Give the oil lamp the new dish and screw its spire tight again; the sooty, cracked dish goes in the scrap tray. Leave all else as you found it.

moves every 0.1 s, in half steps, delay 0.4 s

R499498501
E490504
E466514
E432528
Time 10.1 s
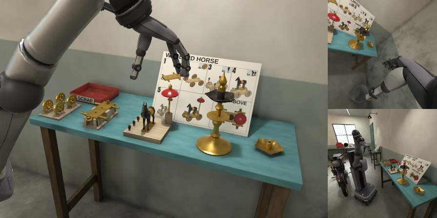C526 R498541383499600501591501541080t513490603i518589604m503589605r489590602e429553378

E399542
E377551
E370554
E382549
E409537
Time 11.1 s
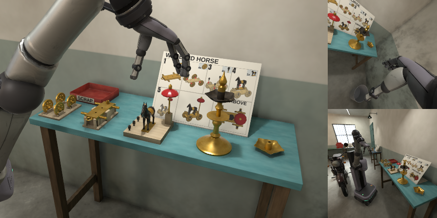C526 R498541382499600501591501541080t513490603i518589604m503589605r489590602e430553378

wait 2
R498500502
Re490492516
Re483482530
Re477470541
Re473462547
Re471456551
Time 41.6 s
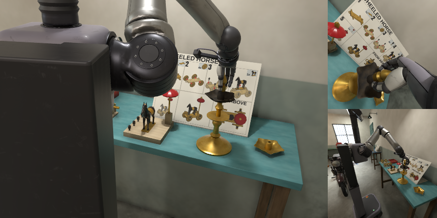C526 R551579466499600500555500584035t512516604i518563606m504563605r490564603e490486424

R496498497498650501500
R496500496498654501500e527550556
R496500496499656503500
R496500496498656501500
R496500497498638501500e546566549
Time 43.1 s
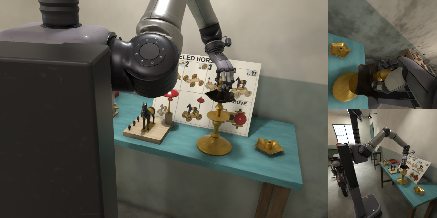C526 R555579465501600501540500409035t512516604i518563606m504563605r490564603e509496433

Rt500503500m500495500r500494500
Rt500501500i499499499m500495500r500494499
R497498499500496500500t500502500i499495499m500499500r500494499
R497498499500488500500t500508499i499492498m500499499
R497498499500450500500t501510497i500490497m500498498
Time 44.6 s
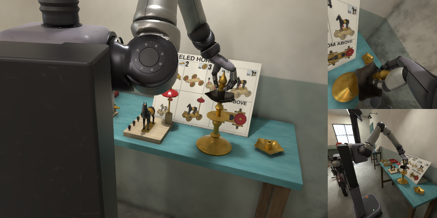C526 R553579467500600501600500503019t513522604i518553606m503554605r490548602e499482420

R495496494500350500500
R498496492502346499500
R498496492502342499500
R499498494500342500500
R499498494500342500500
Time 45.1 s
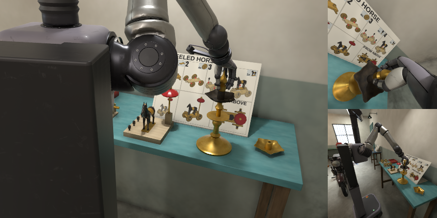C526 R550579466499600499553501585018t512523604i518554606m503555605r490548602e494485424

R500498496500344500500
R500498496500344500500
R500498496498344501500
R501498497498342501500
R501498497498342501500e524564535
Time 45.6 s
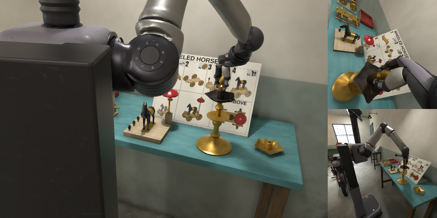C526 R550579463500600499447501585018t512523604i518553606m503555605r490548602e515490425

R501496497500344500500
R502496499499344498500e478550542
R500498500499344498500e436552556
R499498503499358498500e410550558
R498498501498400501500
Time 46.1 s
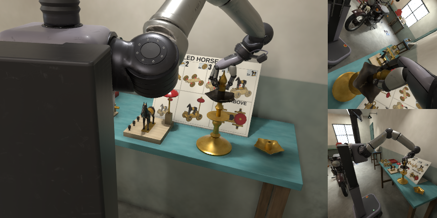C526 R552579461501600499400501491018t513523604i518553606m503555605r490548602e522503432

hold
R497498499
hold
hold
hold
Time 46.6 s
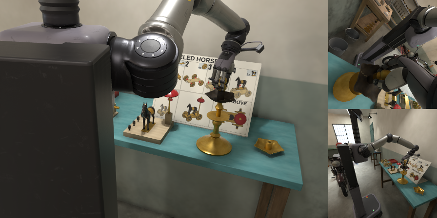C526 R555579462501600500449500414018t513523604i518553606m503555605r490548602e510511441

hold
hold
R496496500
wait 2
R495496498502502499500t499508498i500493498m500498499
R495496498502504499500t500502500i500498500m500499500
R496496500500510500500t500499500i500501500m500501500r500501500
R496498500500524500500t500498500i500503500m500503500r500503500
R497498499500564500500t500497500i500504500m500504500r500504500
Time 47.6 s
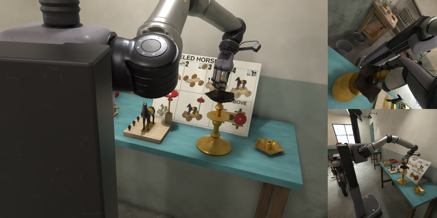C526 R555579462501600500452500412018t513523604i518553606m503555605r490548602e510511441

R496500497500606500500t500495500i499507500m500506500r500508500
R498500496500638500500t500494500i499508499m500506500r500512500
R497498495500652500500t499497500i500505499r500511500
R496496496500656500500
R494496496500656500500
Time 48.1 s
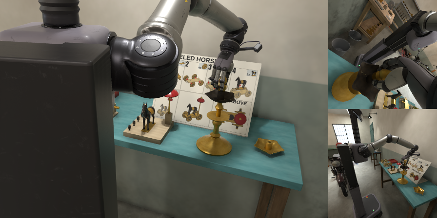C526 R554579462501600500436501424026t513519604i518557606m503558605r490551602e513511440

R493496499501656502500
R496496500503656501500
R497496499502658499500
R497496499500658500500
R496496500500656500500
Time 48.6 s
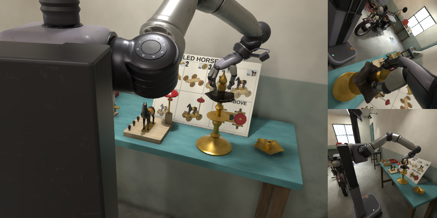C526 R551579462501600499402501518035t512515604i518563605m503563605r489563602e514503435

R496498500500656500500
R498498501502656499500e395470478
R498500501502656499500e426450454
R500498500502648499500e465434435
R498498496500638500500
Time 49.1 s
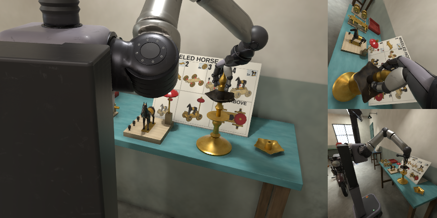C526 R550579464499600499472501596035t512515604i518563605m503563605r490563602e498494433

R499496498500628500500
R501496502501624497500e558460451
R500494504501626497500
R498496501499634498500
R495498498498644501500
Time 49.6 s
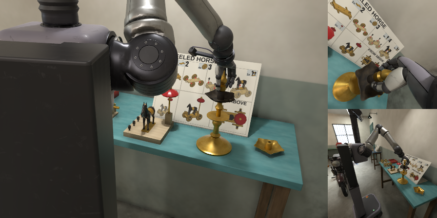C526 R551579466498600500569501572035t512515604i518563605m503563605r490563602e491484422

R496500497498652501500e525548555
R496500497499656503500
R498500496499658503500
R497500495498648501500e547568555
R496498496498606501500
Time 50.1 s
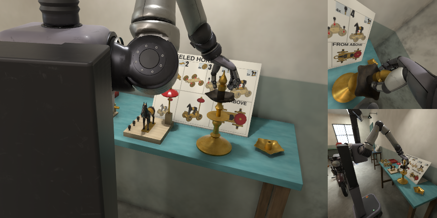C526 R554578467500600502599500487035t512515604i518563605m503563605r490563602e499485423

R496498496498558501500
hold
hold
hold
hold
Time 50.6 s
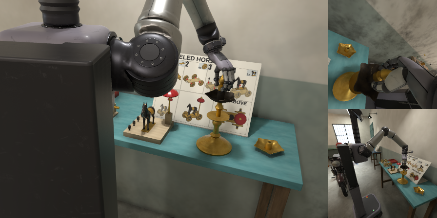C526 R555579465501600501545501411035t512515604i518563605m503563605r490563602e507496433

hold
hold
R499498498
hold
hold
Rt500506500i500495500m500495500r500496500
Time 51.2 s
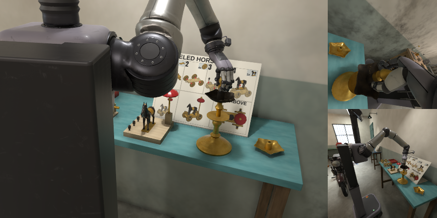C526 R555579465500600501541500409035t512515604i518563605m503563605r490563602e507496433

hold
Rt500505500i500495500m500495500r500496500
Rt500504500i500495500m500495500r500496500
Rt500504500i500495500m500495500r500496500
Rt500499500i500495500m500495500r500496500
Ri499500500m500495500r500496500
Rt500504499i499498499m500500499r500494500
Rt501511498i499496499m500500499
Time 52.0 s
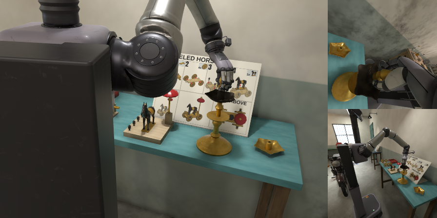C526 R555579465500600501541500409022t512521604i518557605m503556605r490557602e508496433

Rt501513497i500494498m500499499
R497498499500498500500t501511498
R499498498500492500500i500493498m501497499
R500498500502464499500
R500498500502418499500t501510497
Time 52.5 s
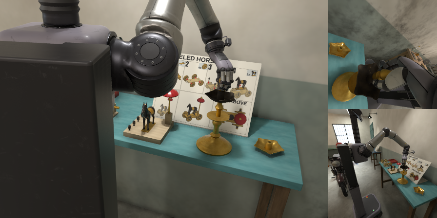C526 R555579465500600501541500409019t513523604i518556605m503554605r490550602e508496433

R500498500501378497500e459444458
R498496501499352498500m500496499
R498496501499344498500t501512497
R496496502500342500500t501514496i499493498e473444437
R496496500500344500500
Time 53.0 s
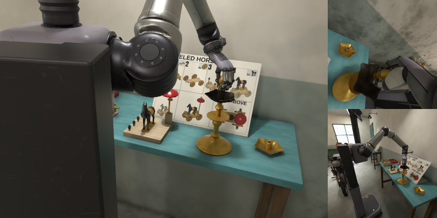C526 R555579466500600502570501428019t512523604i518554605m503554605r490550602e504492430

R496496500500346500500t501515496
R494498496498346501500
R494496496498346501500e476514519
R496496496498344501500e516518523
R497496495500344500500
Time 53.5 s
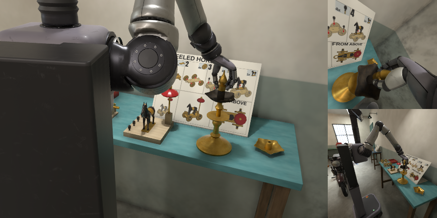C526 R553579467500600501596500529018t513522604i517554605m503553605r490550602e497481419

R497496495503342501500
R497496495503342501500
R498496496501342502500
R498496496500342500500t500513496i500492498m501495498
R498496496500342500500
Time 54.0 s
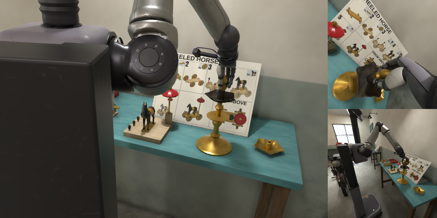C526 R550579465499600499518501598018t513524604i517555605m503555605r490550602e502484422

R500496496500342500500
R500496496500344500500
R500496496500344500500
R501496497497344499500
R501496497497344499500
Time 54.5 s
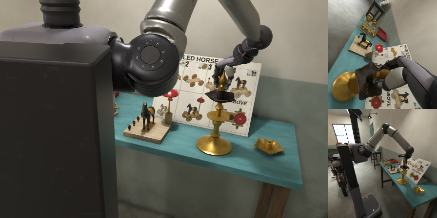C526 R551578463500600499420500560018t513523604i518554605m503554605r490550602e520492425

R502496499499344498500e464556553
R502498499500342500500e425554561
R500496500498364501500e409548556
R497496499498410501500
hold
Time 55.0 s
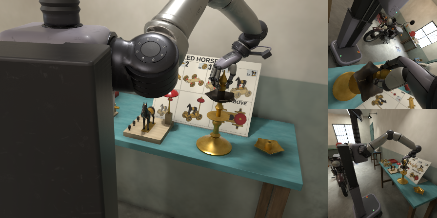C526 R553578462501600500410501455018t513524604i518555605m503555605r490550602e522505434

hold
hold
hold
Rt500510497i500494498m500495498
R498496496502504499500t500504499i500498499m500498499
